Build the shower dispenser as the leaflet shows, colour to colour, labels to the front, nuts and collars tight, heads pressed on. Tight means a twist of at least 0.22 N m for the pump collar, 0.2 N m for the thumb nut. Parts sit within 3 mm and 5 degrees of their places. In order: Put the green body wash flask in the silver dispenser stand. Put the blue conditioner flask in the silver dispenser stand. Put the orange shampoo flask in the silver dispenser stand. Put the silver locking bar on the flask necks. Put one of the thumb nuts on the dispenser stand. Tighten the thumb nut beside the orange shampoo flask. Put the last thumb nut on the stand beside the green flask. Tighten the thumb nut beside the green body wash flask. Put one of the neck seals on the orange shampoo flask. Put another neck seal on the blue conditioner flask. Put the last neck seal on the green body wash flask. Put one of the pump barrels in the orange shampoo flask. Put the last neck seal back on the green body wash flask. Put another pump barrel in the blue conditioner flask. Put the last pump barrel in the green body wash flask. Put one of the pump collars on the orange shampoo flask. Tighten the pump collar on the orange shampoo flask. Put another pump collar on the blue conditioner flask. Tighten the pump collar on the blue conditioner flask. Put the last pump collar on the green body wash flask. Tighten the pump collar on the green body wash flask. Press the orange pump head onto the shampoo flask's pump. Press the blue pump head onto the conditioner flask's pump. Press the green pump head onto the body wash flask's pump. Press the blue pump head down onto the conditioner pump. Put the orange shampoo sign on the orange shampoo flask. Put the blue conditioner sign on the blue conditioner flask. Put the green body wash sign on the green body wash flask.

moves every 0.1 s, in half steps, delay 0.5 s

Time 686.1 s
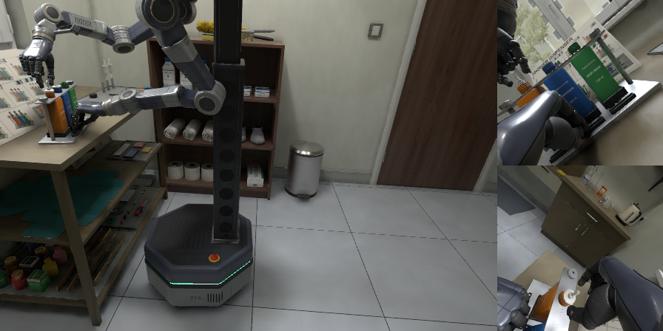C527 R328561511500600494502494400023t515520625i515574625m506543572r490539564l479539559e362533604 L341603527442582501582558500000t512452621i521452625m504447627r488453621l472451610e467566506

R503458552500504500500
R506482580500508500500e517508565
R506508598500514498500e532522579
R507520606502516498500e545532582
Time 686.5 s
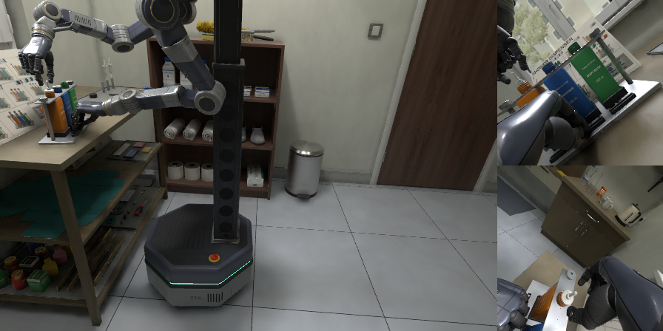C527 R328557511500600494502494400024t515520625i515574625m506544574r490540565l479539559e361530604 L341603527442582501582558500000t512452621i521452625m504447627r488453621l472451610e467566506

R509522608502516500500e552534577
R509524606502516500500e558534570
R507526604502516500500e561532562
R507528602502516500500e564530556
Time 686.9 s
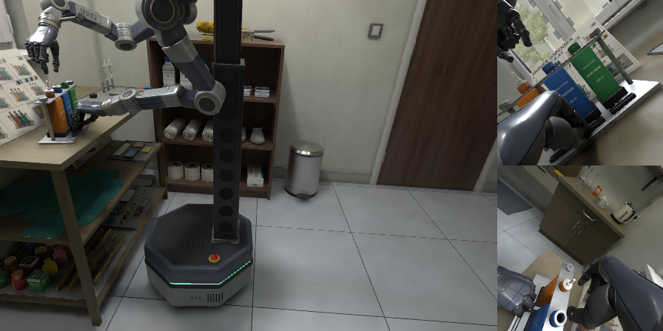C527 R328552524500600494497494400024t515520625i515574625m506544574r490540566l479539559e362530612 L341603527442582501582558500000t512452621i521452625m504447627r488453621l472451610e467566506

R507526602502516500500
R507526604502516500500
R507526606502518498500
R509524606502518498500e566516533
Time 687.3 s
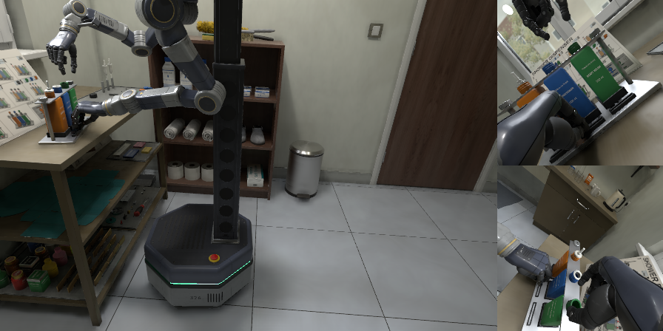C527 R330558551499600494483494402024t515520625i515574625m506544574r490540566l479539559e378540633 L341603527442582501582558500000t512452621i521452625m504447627r488453621l472451610e467566506

R507522604504516500500e563512530
R507524602504516500500e559512522
R505524602502516500500e554510516
R505524602502516498500e550506513
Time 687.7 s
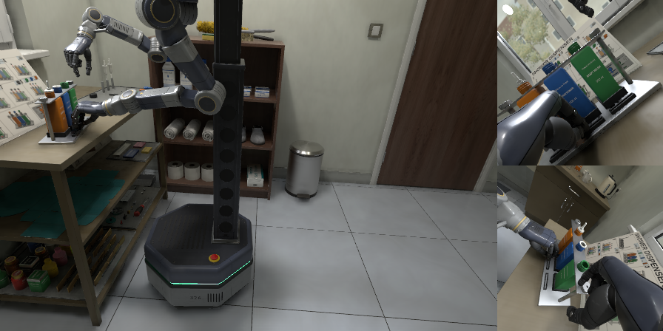C527 R331564575499600495470495405024t515520625i515574625m506544574r490540566l479539559e394547642 L341603527442582500582558500000t512452621i521452625m504447627r488453621l472451610e467566506

R505522602502516498500e543504512
R505522604502516500500e539502510
R507522604502518500500e535500510
R509522604502518500500e531498509
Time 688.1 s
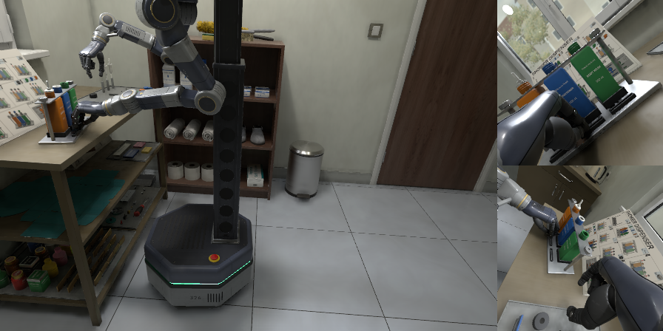C527 R332570598498600496458496409024t515520625i515574625m506544574r490540566l479539559e408550647 L341603527442582500582558500000t512452621i521452625m504447627r488453621l472451610e467566506

R509524604502516500500e527496509
R507526604502516500500e517492510
R503526604504518500500e509488513
R503524604504518500500e503484514
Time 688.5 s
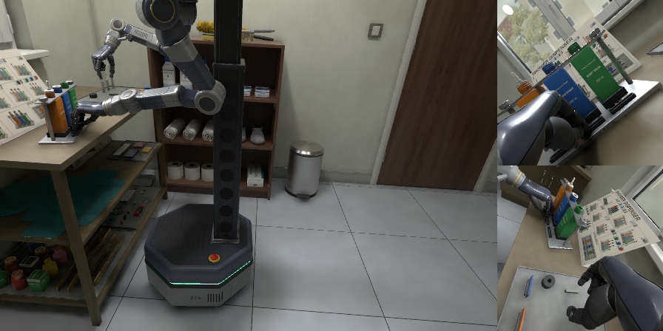C527 R333575622499600497447497415024t515520625i515574625m506544574r490540566l479539559e417551650 L341603527442582500582558500000t512452621i521452625m504447627r488453621l472451610e467566506

R505524604502516500500e499482514
R505524602502516500500
R504522598502518500500
R503518588502518500500
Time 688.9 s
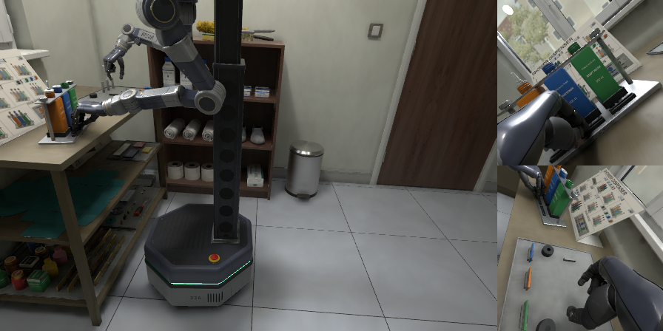C527 R335581645499600498436498423024t515520625i515574625m506544574r490540566l479539559e421549652 L341603527442582500582558500000t512452621i521452625m504447627r488453621l472451610e467566506

R504516576502516500500
R504510558502514500500
R502506540502510500500
R502502520502506500500
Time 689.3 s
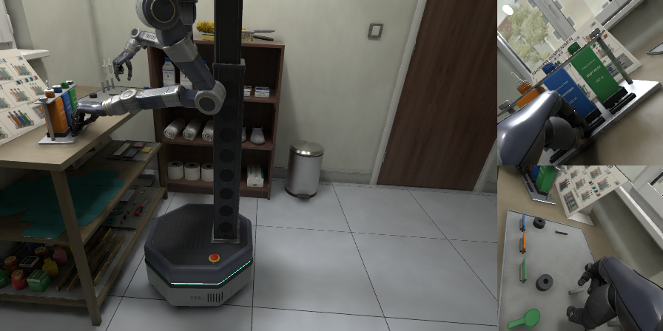C527 R335587668499600499427499432024t515520625i515574625m506544574r490540566l479539559e420545655 L341603527442582500582558500000t512452621i521452625m504447627r488453621l472451610e467566506

R500500504502502500500
R502498498
hold
R502498498
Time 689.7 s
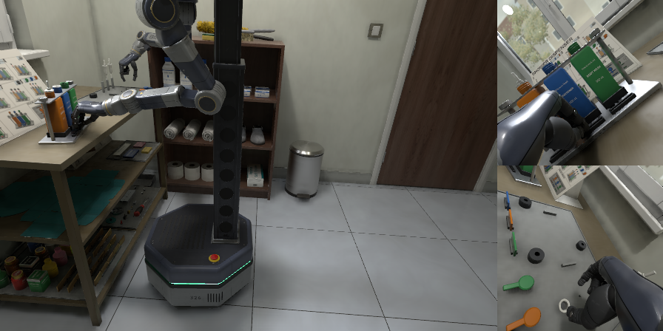C527 R336590682500600499420499440024t515520625i515574625m506544574r490540566l479539559e416541657 L341603527442582500582558500000t512452621i521452625m504447627r488453621l472451610e467566506

R500498498
R500496498
hold
hold
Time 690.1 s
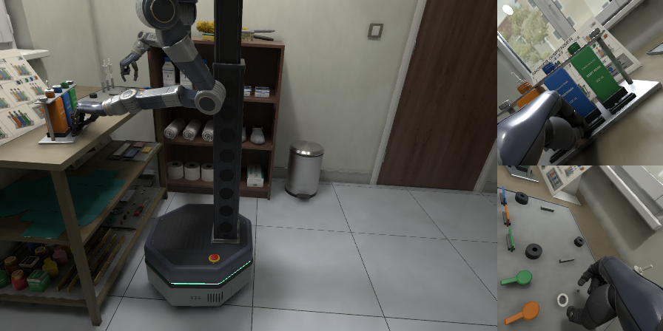C527 R336590683500600500419500441024t515520625i515574625m506544574r490540566l479539559e416541657 L341603527442582500582558500000t512452621i521452625m504447627r488453621l472451610e467566506

hold
hold
hold
R502498496
hold
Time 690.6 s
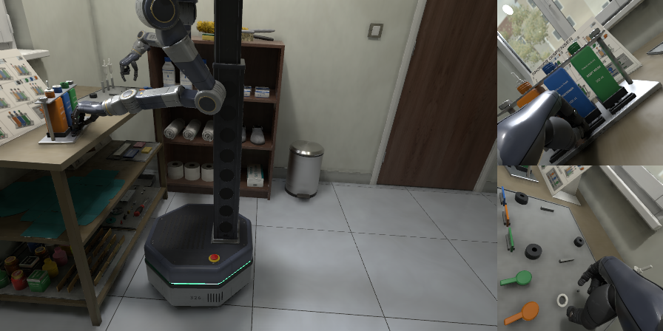C527 R336590683500600500419500441024t515520625i515574625m506544574r490540566l479539559e416541657 L341603527442582500582558500000t512452621i521452625m504447627r488453621l472451610e467566506

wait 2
Rt500499500i500501501m500500501
Rt499492501i501509501m499501509
Rt499481501i504520501m498514534
Rt500475500i506523500m497543548
Rt501476497i505519498m499557539
Ri505513497m502543517
Rt500493498m503524501
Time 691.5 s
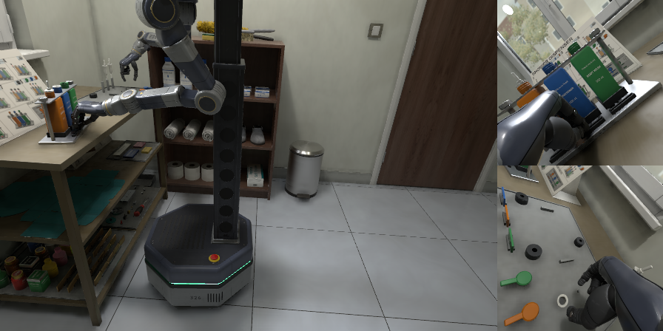C527 R336590683500600500419500441027t515518625i515577626m506544577r490540566l479539559e416541657 L341603527442582500582558500000t512452621i521452625m504447627r488453621l472451610e467566506

Rm502511499
hold
Rt500503501i501501500m500499500
R502510498t500512501i501492500m500488500
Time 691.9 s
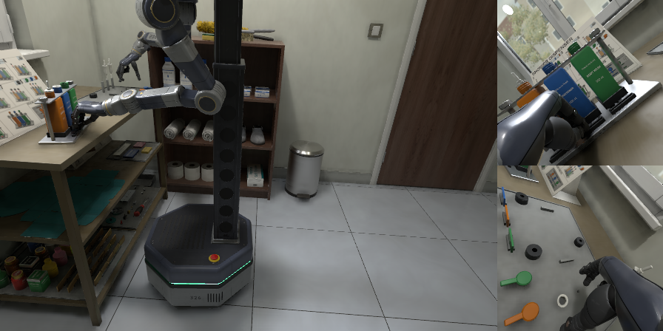C527 R336590683500600500419500441092t516490624i521600626m505596626r490540566l479539559e416541657 L341603527442582500582558500000t512452621i521452625m504447627r488453621l472451610e467566506

R502528500t500511501i500489500m500488500e496502498
R500542500t500512500i500489500m500488500e494504497
R500548498t500511500i500490500m500488500
R502542498t500513500i500488500m500488500
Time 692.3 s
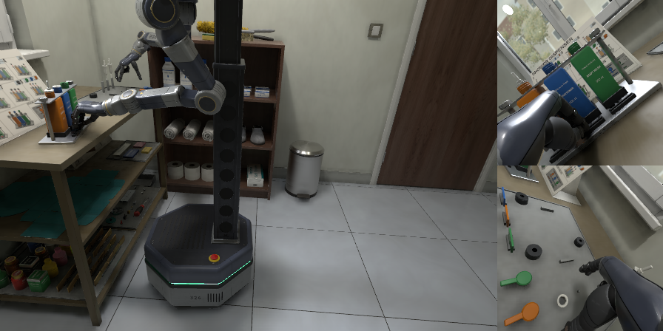C527 R336590683500600500419500441096t515488623i523603625m506605625r490540566l479539559e416541657 L341603527442582500582558500000t512452621i521452625m504447627r488453621l472451610e467566506

R504528498t500514500i500489500m500488500
R502520498t500512500i500489500m500489500
R502518498t500503500i500499500m500498500
R502512498t501514498i500493499m500493498r500500498l500500498
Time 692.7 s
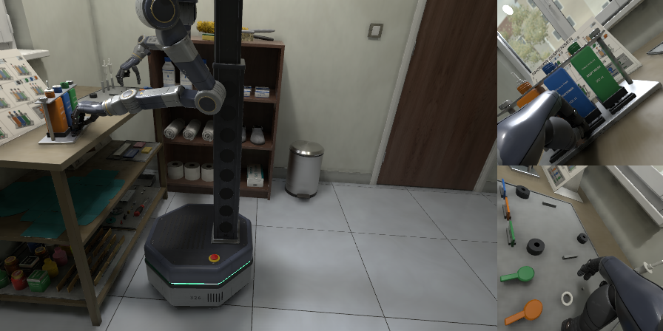C527 R335598683500600500419500441071t515503624i524590626m506590625r490540566l479539559e415543656 L341603527442582500582558500000t512452621i521452625m504447627r488453621l472451610e467566506

Rt500502500i500497500m500497500r500501500l500500501
Rt500505499i500495499m500496499r500501500l500500501
Rt501514497i499490499m500491499r500500498l500501499
Rt500498500i500499500m500500501r500500501l501500500
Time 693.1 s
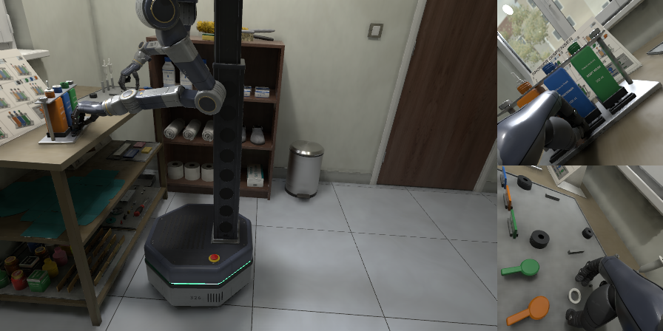C527 R336604683500600500419500441045t515517624i524577626m506576625r490540566l479539559e414544654 L341603527442582500582558500000t512452621i521452625m504447627r488453621l472451610e467566506

Rt499500501i500497501m500497501
Rt499498502i501497501m500497501l500500501
Rt500502501
Rt500504500i500495500m500496500
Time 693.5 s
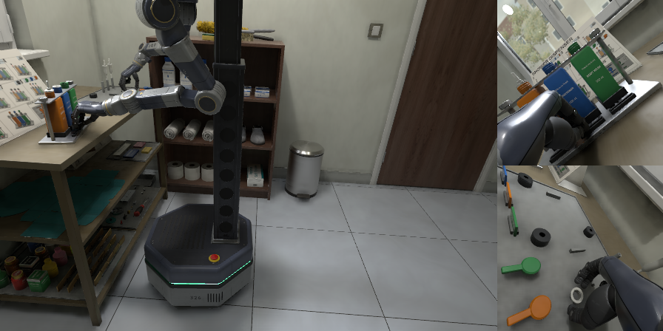C527 R336605683500600500419500441031t516525623i523571625m506571624r490541565l479539559e414544654 L341603527442582500582558500000t512452621i521452625m504447627r488453621l472451610e467566506

Rt500503499i500497499r500500499
Rt500504499i500497499r500500497l500500498
Rm500498499
Rr500500497l501500497
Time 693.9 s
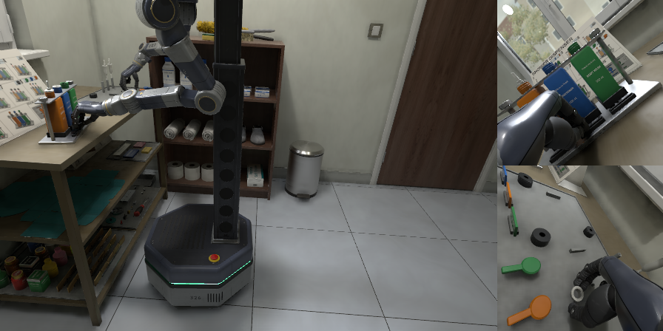C527 R336605683500600500419500441025t515526624i524567626m506567625r490541566l479539559e414544654 L341603527442582500582558500000t512452621i521452625m504447627r488453621l472451610e467566506

hold
Ri499498500m500499500r500500498
hold
hold
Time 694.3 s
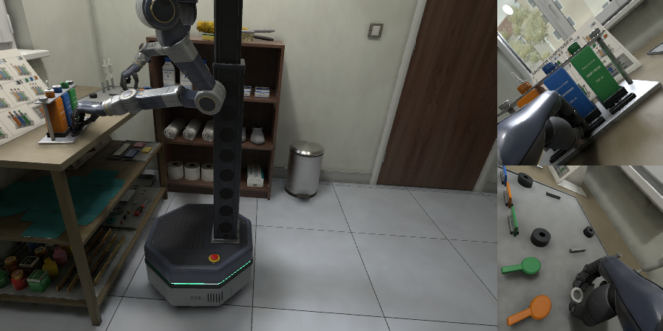C527 R336605683500600500419500441022t515528624i524564625m506565625r490541564l478539558e414544654 L341603527442582500582558500000t512452621i521452625m504447627r488453621l472451610e467566506

R502496498
R502482498
R501466492
R499456468
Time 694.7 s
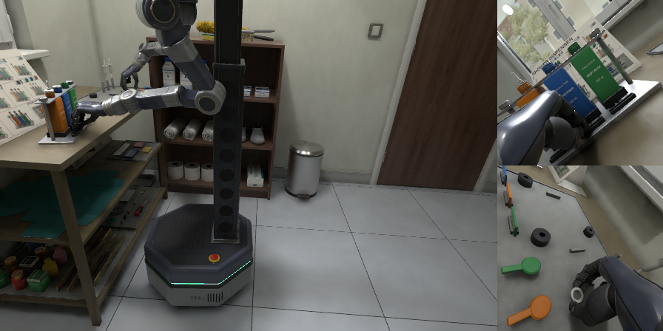C527 R336605683500600500419500441021t515528624i524564626m506565625r490540562l479539556e414544654 L341603527442582500582558500000t512452621i521452625m504447627r488453621l472451610e467566506

R496454442
R496456420e533520490
R494462402e531522487
R491464394
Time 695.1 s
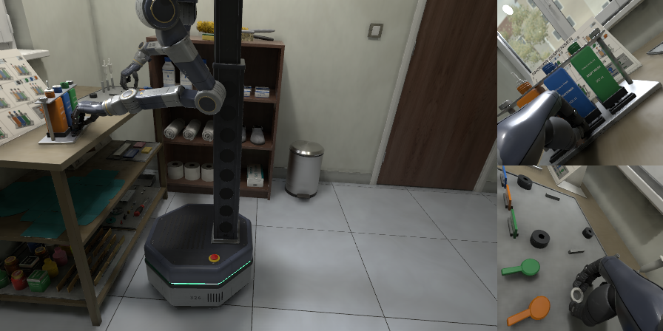C527 R336601682500600500419500441021t515528624i524564626m506565625r490540562l479539556e415544655 L341603527442582500582558500000t512452621i521452625m504447627r488453621l472451610e467566506

R489464393
R491466392
R494468390e503516486
R494468390
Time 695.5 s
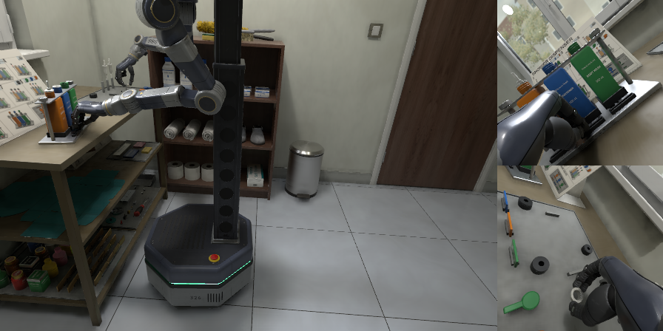C527 R334592666500600500419500441021t515528624i524564626m506565625r490540562l479539556e422549652 L341603527442582500582558500000t512452621i521452625m504447627r488453621l472451610e467566506

R493468392
R493468392
R495466392e473502493
R493466392e466496498
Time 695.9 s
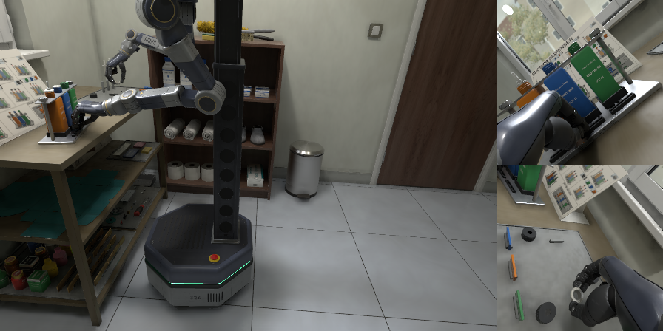C527 R332585642500600500419500441021t515528624i524564626m506565625r490540562l479539556e424554648 L341603527442582500582558500000t512452621i521452625m504447627r488453621l472451610e467566506

R491466392
R491466392
R491464392
R493464394
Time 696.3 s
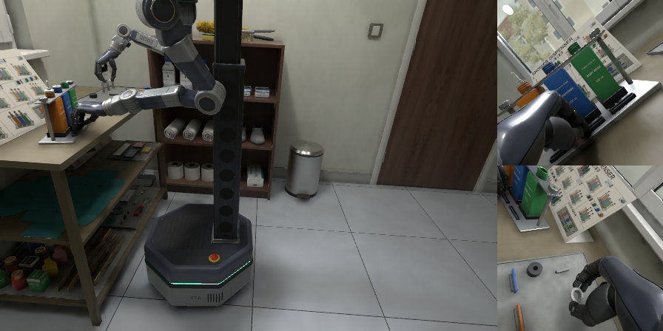C527 R330578619500600500419500441021t515528624i524564626m506565625r490540562l479539556e420556645 L341603527442582500582558500000t512452621i521452625m504447627r488453621l472451610e467566506

R495466396e432480485
R493466396e426474482
R491466392e418472470
R491468392e419472460
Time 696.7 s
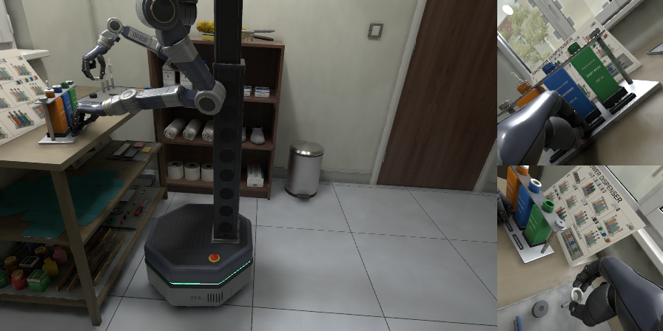C527 R328572598500600500419500441021t515528624i524564626m506565625r490540562l479539556e412555644 L341603527442582500582558500000t512452621i521452625m504447627r488453621l472451610e467566506

R493470394e425470454
R494474406
R496478422
R496480444
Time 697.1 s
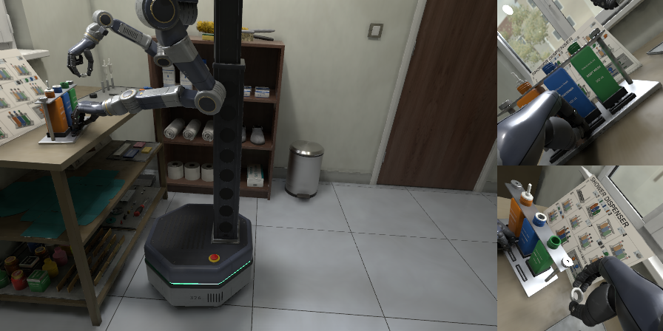C527 R326563572500600500419500441021t515528624i524564626m506565625r490540562l479539556e391549639 L341603527442582500582558500000t512452621i521452625m504447627r488453621l472451610e467566506

R498484460
R500492480
R501498494
hold
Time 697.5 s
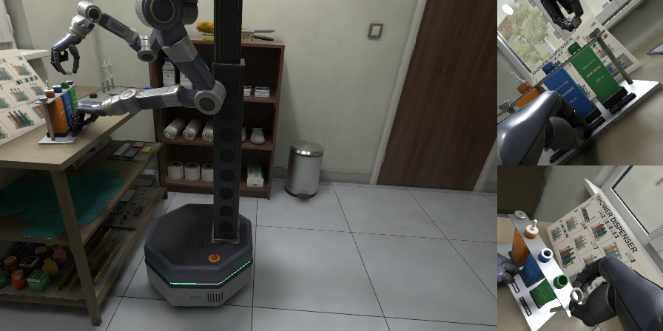C527 R324557551500600500419500441021t515528624i524564626m506565625r490540562l479539556e377542628 L341603527442582500582558500000t512452621i521452625m504447627r488453621l472451610e467565506

hold
hold
hold
R502500500
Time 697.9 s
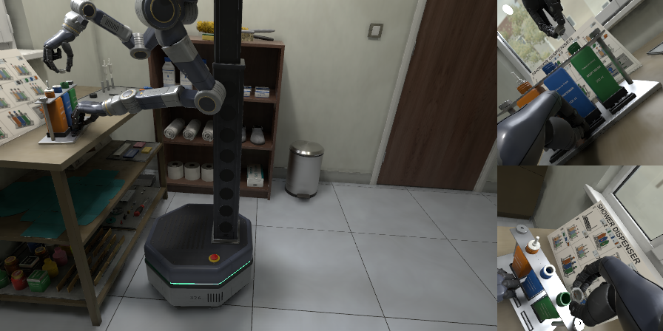C527 R324555546500600500419500441021t515528624i524564626m506565625r490540562l479539556e373541625 L341603527442582500582558500000t512452621i521452625m504447627r488453621l472451610e467566506

hold
R502500500
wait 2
R502520496
R502540496498500502500
R500538498
R500526498498500502500
R500514498
hold
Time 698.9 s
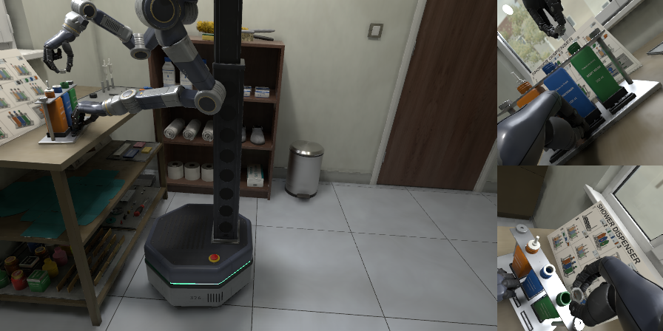C527 R324557546500600500419500441021t515528624i524564626m506565625r490540562l479539556e374542625 L341603527442582500582558500000t512452621i521452625m504447627r488453621l472451610e467566506

R502498500
hold
hold
hold
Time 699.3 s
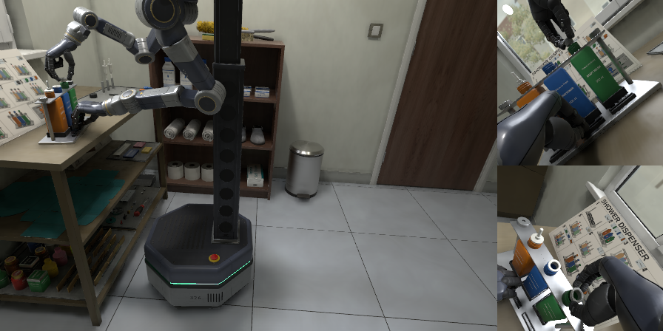C527 R323564546499600499419498441021t515528624i524564626m506565625r490540562l479539556e377546625 L341603527442582500582558500000t512452621i521452625m504447627r488453621l472451610e467566506

R500502500
R500506498e498496504
R500510498
R500508500
R502508500
R502508498
hold
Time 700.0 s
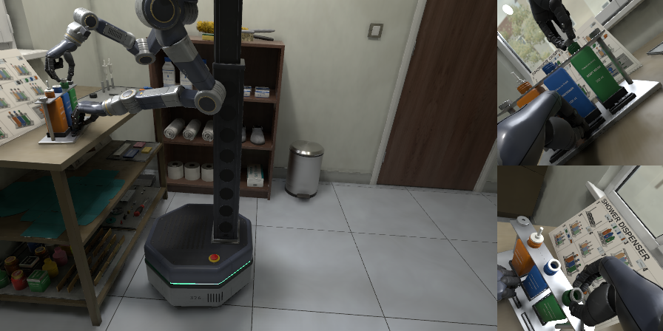C527 R323564546499600499419498441021t515528624i524564626m506565625r490540562l479539556e377546625 L341603527442582500582558500000t512452621i521452625m504447627r488453621l472451610e467566506

R502504498
hold
hold
Rt501502500i500499500
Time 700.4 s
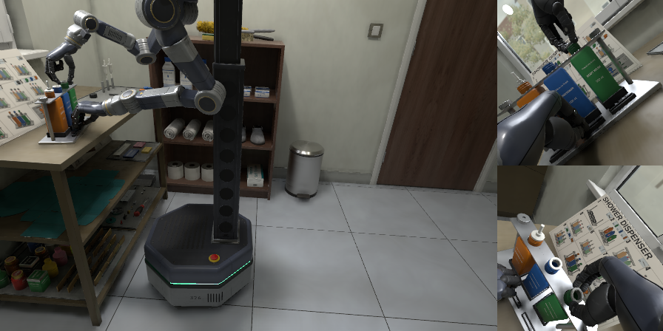C527 R323566546498600499419498441021t515528624i523564626m506565625r490540562l479539556e378547626 L341603527442582500582558500000t512452621i521452625m504447627r488453621l472451610e467566506

Rt500501500
Rt500499500i500501500m500501500
R502500500t500498500i500502500m500503500
Rt500497500i500504500m500504500
Rt500496500i500505500m500505500
R502500498t500496500i500506500m500504500r500500502l500500502
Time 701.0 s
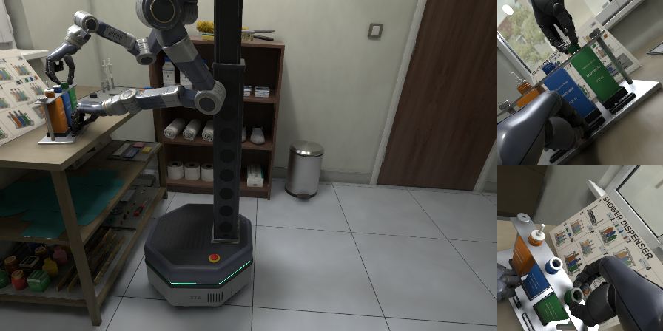C527 R323566546498600499419498441021t515528624i523564626m506565625r490540562l479539556e378547625 L341603527442582500582558500000t512452621i521452625m504447627r488453621l472451610e467566506

Rm500503500
hold
Rr500500502l500500502
R500496500
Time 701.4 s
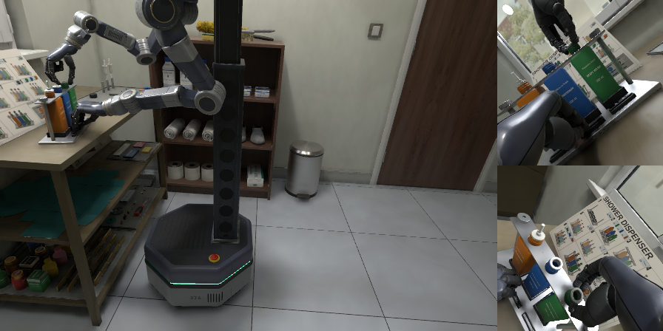C527 R323567546499600499419498441027t515525624i524567626m506568625r490540562l479539556e378547626 L341603527442582500582558500000t512452621i521452625m504447627r488453621l472451610e467566506

R501480506r500500502
R500464516500502500500
R494462543500506500500
R491472571500510500500
